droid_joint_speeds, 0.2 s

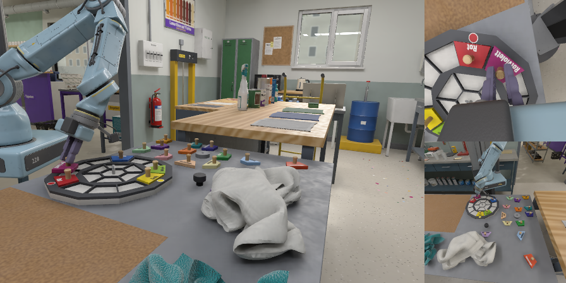R joints -24 49 -55 131 20 33 63, 364 -179 61, -30 -33 -89, -85 52 9, 14. Torso joints 531. Base. Camera 734 -825 268, -2 97 -23, 100 3 3

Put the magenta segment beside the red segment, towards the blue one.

[0.01, 0.04, 0.03, 0.00, 0.02, -0.02, 0.01, 0.86, 0.000, 0.000, 0.000, 0.00]
